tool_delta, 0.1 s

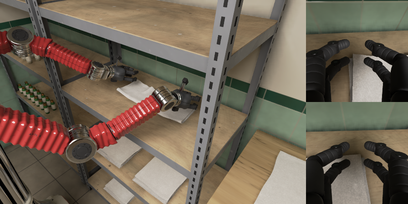R 176 564 816, 58 47 67, 76 0 -65, 25, tips 18 -20 147, 18 21 147, -18 20 147, -18 -21 146. L -109 562 1058, 67 39 63, 69 0 -73, 26, tips 18 21 146, 18 -21 147, -18 -21 146, -18 22 146. Camera 1580, 0 58 82, 100 0 0

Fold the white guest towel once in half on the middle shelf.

R489489513500499500491t500505500i500494500m500495500r500505500 L488511513491501504493t500496500i500505500m500504500r500495500
